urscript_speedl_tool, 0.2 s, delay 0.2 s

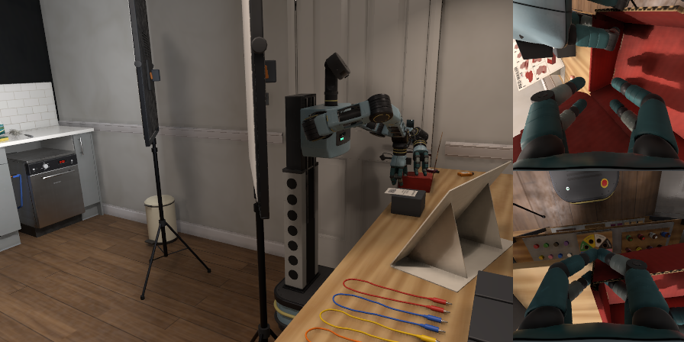R 644 537 1758, 0 100 -1, 61 1 79, 0, tips 19 -7 130, 19 4 130, -19 9 128, -19 -12 129. L 751 482 1764, -22 60 -77, 18 80 57, 35, tips 18 25 131, 19 -26 131, -19 -26 131, -19 26 131. Base. Camera 1392, -1 25 97, 100 4 0

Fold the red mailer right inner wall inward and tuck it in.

speedl(in_tool([0.000, 0.000, 0.000, 0.00, 0.00, 0.00]), a=5) # right
rq_move(255) # right
set_thumb([0.000, 0.000, 0.000]) # right
set_index([0.000, 0.000, 0.000]) # right
set_middle([0.000, 0.000, 0.000]) # right
set_ring([0.000, 0.000, 0.000]) # right
speedl(in_tool([0.008, 0.005, 0.059, 0.01, 0.01, -0.01]), a=5) # left
rq_move(175) # left
set_thumb([0.000, 0.000, 0.000]) # left
set_index([0.000, 0.000, 0.000]) # left
set_middle([0.000, 0.000, 0.000]) # left
set_ring([0.000, 0.000, 0.000]) # left
set_base([0.000, 0.000, 0.00])
